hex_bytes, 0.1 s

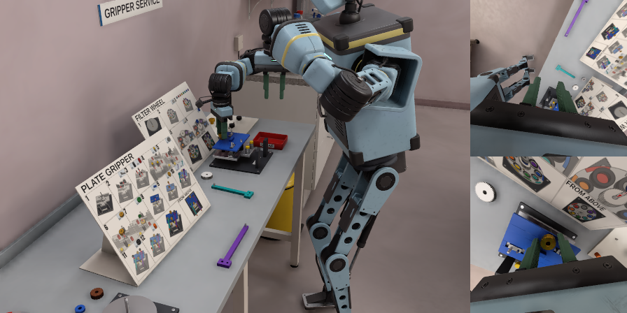R -61 725 1673, 0 100 0, -41 0 91, 35. L 108 436 1292, 0 100 -1, -99 1 12, 32. Base. Camera 828, -1 44 90, 100 1 0

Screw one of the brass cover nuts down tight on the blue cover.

7FF7F7800800801550AED800800800800800800B4B800800800
